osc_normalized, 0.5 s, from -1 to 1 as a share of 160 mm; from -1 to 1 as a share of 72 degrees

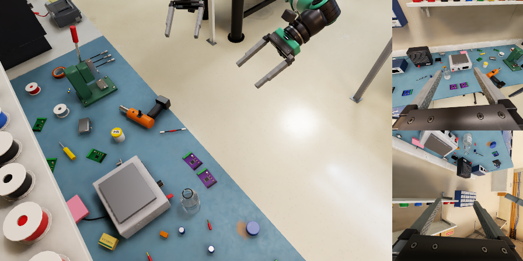R 502 259 504, 69 64 -33, -67 74 2, 80. L 439 498 472, 87 -15 -47, -13 -99 8, 80. Base. Camera 848 869 1020, -27 -48 -84, -80 59 -8

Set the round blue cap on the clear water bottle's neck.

[0.005, 0.018, 0.109, 0.011, -0.034, 0.001, -1.00, -0.116, 0.118, -0.033, 0.052, 0.066, 0.003, -1.00, 0.000, 0.000, 0.000]
